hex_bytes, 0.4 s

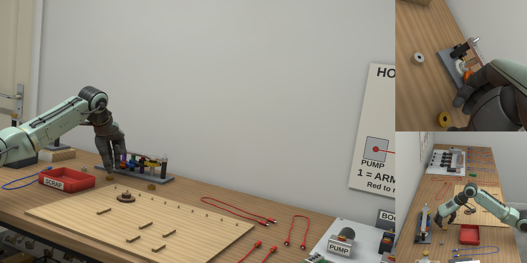R -240 390 1429, 26 97 -2, 9 0 100, 31, tips 20 31 148, 30 82 150, 8 82 150, -13 48 79. Base. Camera 439, 2 17 99, 99 -12 0

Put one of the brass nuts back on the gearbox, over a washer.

8188098037D69BD735B108028108008008008007F3808800800800800800800800
